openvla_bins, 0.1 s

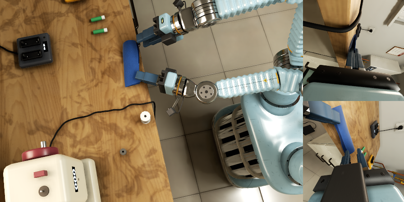R -26 -197 942, -80 23 55, -59 -24 -77, 24. L -38 -82 962, -95 -25 17, -11 -26 -96, 2. Camera 920, -1 -27 -96

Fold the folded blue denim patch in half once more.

122 129 127 109 148 140 65 128 128 128 128 128 128 0
